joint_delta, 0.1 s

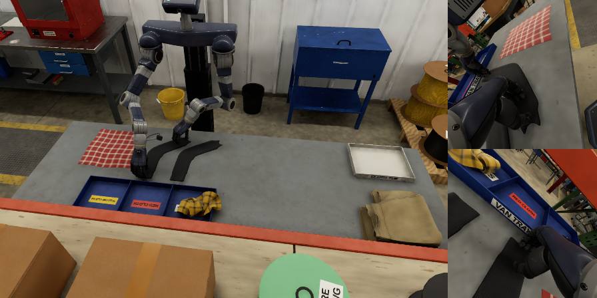R joints 21 53 -62 61 27 -59 29, 658 -123 21, 0 0 -100, 100 9 0, 34, tips 15 23 124, 21 72 125, 4 72 125, -13 73 121, -28 74 109. L joints 18 5 -44 110 20 -79 -26, 379 1 21, 0 0 -100, -58 82 0, 34, tips 15 -22 124, 21 -71 125, 4 -72 125, -12 -72 122, -28 -75 109. Torso joints 593. Base. Camera 1600 467 1183, -70 -12 -70, -16 99 -2

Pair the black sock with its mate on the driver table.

R500498500499499502500501t500500500i500500500m500500500r500500500l500500500 L499499500498499503500499t500500500i500500500m500500500r500500500l500500500 B500500500
